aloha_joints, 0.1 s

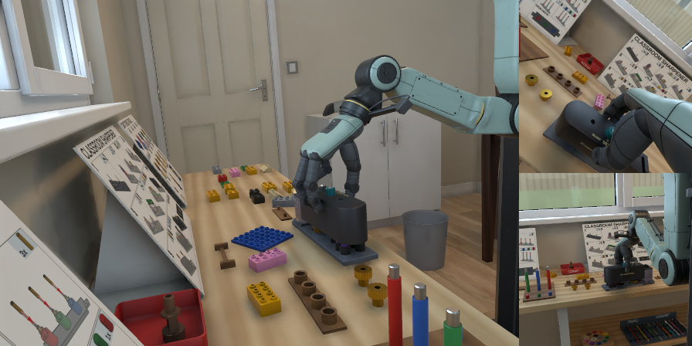R joints 16 -8 123 5 -78 -6, 500 -87 93, 1 0 -100, 99 -16 1, 52, tips 19 20 148, 31 91 150, 8 91 150, -14 52 67. Torso joints 624. Base. Camera 955 542 325, -42 -88 -21, -89 45 -9
[0.288, -0.138, 2.151, 0.080, -1.366, -0.113, 0.45, 0.019, 0.020, 0.148, 0.031, 0.091, 0.150, 0.008, 0.091, 0.150, -0.014, 0.052, 0.067, 0.624, 0.000, 0.000, 0.000]

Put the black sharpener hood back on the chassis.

[0.286, -0.140, 2.149, 0.079, -1.360, -0.112, 0.33, 0.020, 0.048, 0.142, 0.029, 0.076, 0.147, 0.007, 0.077, 0.146, -0.014, 0.052, 0.068, 0.624, 0.000, 0.000, 0.000]
